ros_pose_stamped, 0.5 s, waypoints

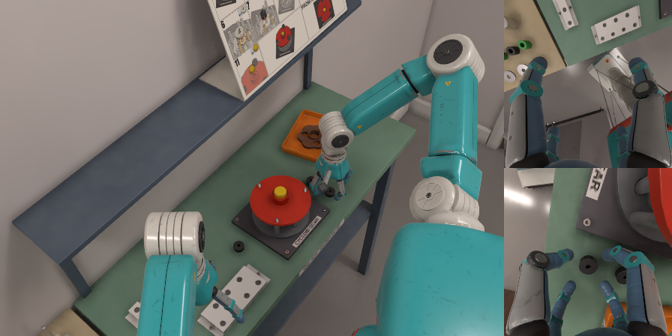R 270 -502 33, -1 0 -100, 63 -77 0, 54, tips 0 -34 123, 34 0 123, 0 33 123, -34 0 123. L 419 17 322, 0 0 -100, 0 -100 0, 126, tips 0 73 123, 73 0 123, 0 -73 123, -73 0 123. Camera 197 328 1100, 21 -61 -77, -96 -27 -5
right_pose: {position: {x: 0.2697, y: -0.5020, z: 0.0326}, orientation: {x: -0.942, y: -0.337, z: 0.004, w: 0.001}}
right_gripper: {position: 0.0539}
right_thumb: {thumb_x: 0.0000, thumb_y: -0.0339, thumb_z: 0.1232}
right_index: {index_x: 0.0337, index_y: 0.0000, index_z: 0.1230}
right_middle: {middle_x: 0.0000, middle_y: 0.0334, middle_z: 0.1227}
right_ring: {ring_x: -0.0339, ring_y: 0.0000, ring_z: 0.1228}
left_pose: {position: {x: 0.4186, y: 0.0170, z: 0.3225}, orientation: {x: 1.000, y: 0.000, z: -0.001, w: 0.000}}
left_gripper: {position: 0.1261}
left_thumb: {thumb_x: 0.0000, thumb_y: 0.0727, thumb_z: 0.1231}
left_index: {index_x: 0.0728, index_y: 0.0000, index_z: 0.1231}
left_middle: {middle_x: 0.0000, middle_y: -0.0728, middle_z: 0.1231}
left_ring: {ring_x: -0.0728, ring_y: 0.0000, ring_z: 0.1231}

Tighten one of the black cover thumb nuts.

right_pose: {position: {x: 0.2703, y: -0.5023, z: 0.0152}, orientation: {x: -0.942, y: -0.335, z: 0.003, w: 0.000}}
right_gripper: {position: 0.0409}
right_thumb: {thumb_x: 0.0000, thumb_y: -0.0279, thumb_z: 0.1232}
right_index: {index_x: 0.0271, index_y: 0.0000, index_z: 0.1230}
right_middle: {middle_x: 0.0000, middle_y: 0.0277, middle_z: 0.1227}
right_ring: {ring_x: -0.0282, ring_y: 0.0000, ring_z: 0.1228}
left_pose: {position: {x: 0.4193, y: 0.0164, z: 0.3226}, orientation: {x: 1.000, y: -0.001, z: -0.001, w: 0.000}}
